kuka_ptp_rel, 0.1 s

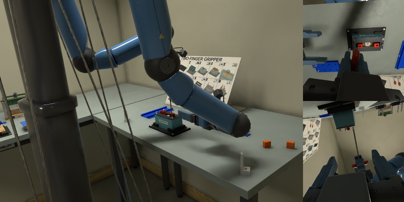R joints 31 0 53 79 -105 51, 355 -135 921, 22 98 0, -98 22 0, 80. L joints -40 5 105 0 -109 -164, 370 -28 996, 0 -1 -100, 40 91 -1, 16. Torso joints 843. Base. Camera -410 -699 1238, 68 68 -27, 68 -72 -10

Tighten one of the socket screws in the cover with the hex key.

L: PTP_REL {A1 -0.04, A2 0.02, A3 -0.02, A4 -0.05, A5 0.03, A6 5.59}
L: GRIP(8.7)
